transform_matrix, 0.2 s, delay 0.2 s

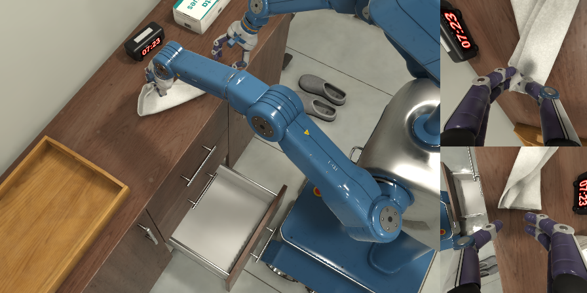R 656 -61 885, 33 35 -88, 94 -12 31, 36, tips 0 -27 145, 12 26 147, -12 26 146. L 794 121 882, 45 -8 -89, -76 49 -43, 0, tips 0 9 146, 12 -4 147, -12 -6 147. Camera 213 629 1955, 25 -36 -90, -85 -53 -2
right matrix: -0.002 0.944 0.331 0.656 0.930 -0.120 0.348 -0.061 0.368 0.308 -0.877 0.885; gripper: 0.036; thumb: 0.000 -0.027 0.145; index: 0.012 0.026 0.147; middle: -0.012 0.026 0.146
left matrix: -0.467 -0.763 0.446 0.794 -0.870 0.486 -0.080 0.121 -0.155 -0.426 -0.891 0.882; gripper: 0.000; thumb: 0.000 0.009 0.146; index: 0.012 -0.004 0.147; middle: -0.012 -0.006 0.147

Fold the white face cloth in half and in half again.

right index: 0.012 0.027 0.147; middle: -0.012 0.027 0.146
left matrix: -0.430 -0.768 0.475 0.801 -0.890 0.449 -0.080 0.119 -0.152 -0.457 -0.876 0.877; thumb: 0.000 -0.010 0.137; index: 0.012 0.010 0.140; middle: -0.012 0.007 0.141
